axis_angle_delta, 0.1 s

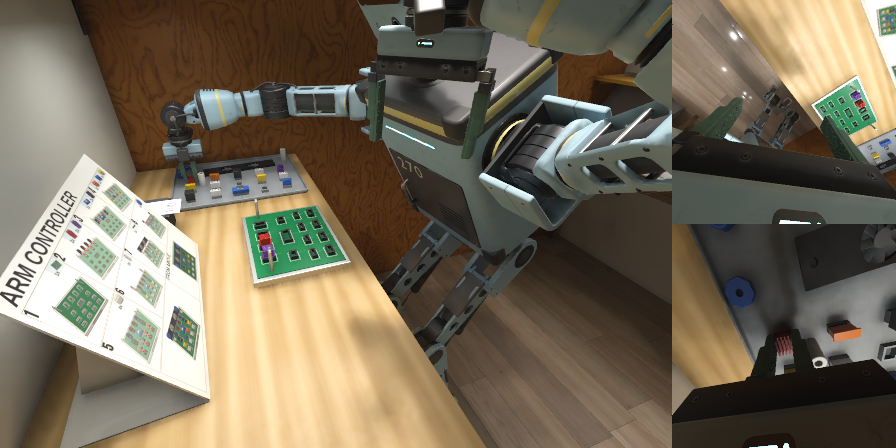R 611 -562 828, 0 -1 -100, -99 14 0, 21. L 354 241 1160, 0 0 -100, 52 -86 0, 110. Base. Camera 630 556 1293, -38 -75 -54, -89 45 0

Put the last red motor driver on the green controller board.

right position: 0.0 0.0 0.8; rotation: 0.04 -0.63 0.78 0.1; gripper: 1.2
left position: 0.0 0.0 0.0
